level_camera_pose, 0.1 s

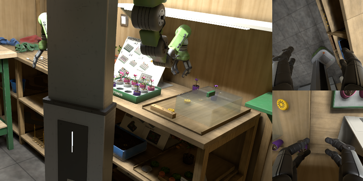R 309 501 1791, 7 99 8, -78 1 63, 41, tips 19 -29 146, 18 28 147, -18 29 146, -18 -29 146. L -480 492 1730, 0 100 0, 93 0 35, 126, tips 18 74 147, 18 -74 147, -18 -74 147, -18 74 147. Base. Camera 1473, 3 33 94, 100 -8 0
R577625698507599508422501563041t500500500i500500500m500500500r500500500 L380623683500600500593500535126t500500500i500500500m500500500r500500500 B500500500

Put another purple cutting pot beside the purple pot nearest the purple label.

R588625699509599509426500567041t500501500 L380623683500600500594500535126
